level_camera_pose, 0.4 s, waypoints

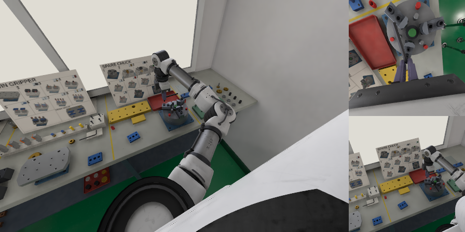R -62 450 547, 0 100 0, 36 0 -93, 7. Base. Head -26 49. Camera 1474, 0 75 66, 100 0 0
R484613387500600500536500407007 B500500500 E500500

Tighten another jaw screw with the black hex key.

R486612387500600500563500422000
